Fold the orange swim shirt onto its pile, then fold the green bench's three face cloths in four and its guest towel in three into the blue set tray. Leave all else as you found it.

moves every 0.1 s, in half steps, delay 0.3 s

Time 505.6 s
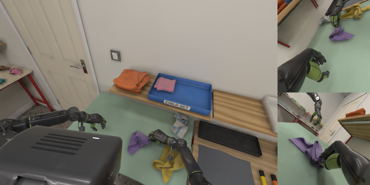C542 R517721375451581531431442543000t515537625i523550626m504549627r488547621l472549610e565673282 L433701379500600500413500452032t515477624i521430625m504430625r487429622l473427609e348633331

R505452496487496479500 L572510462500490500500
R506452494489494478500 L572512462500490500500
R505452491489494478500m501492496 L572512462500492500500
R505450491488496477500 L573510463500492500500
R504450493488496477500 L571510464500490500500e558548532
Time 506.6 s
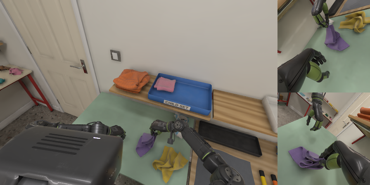C542 R520700372483598509413481545000t516537625i523550625m505549626r488547621l472549610e578646291 L467707362500600500421500438033t515477624i521430625m504430625r487429622l473427609e371654346

hold
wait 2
L498498499
hold
L498498499
hold
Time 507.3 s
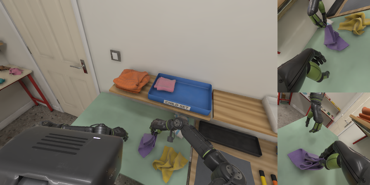C542 R520699372484598508413482545000t516537625i523550625m505549626r488547621l472549610e578645291 L468708361500600500421500438033t515477624i521430625m504430625r487429622l473427609e372655346

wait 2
L506496497503504502500t500495500i500505500m500504500r500505500l500505500
L513494493510508503500
L520492488516514504500m500504500l500504500
L527490485519518506500t500495499i500502499m500501500
L531490485521520507500t500501500i499500500
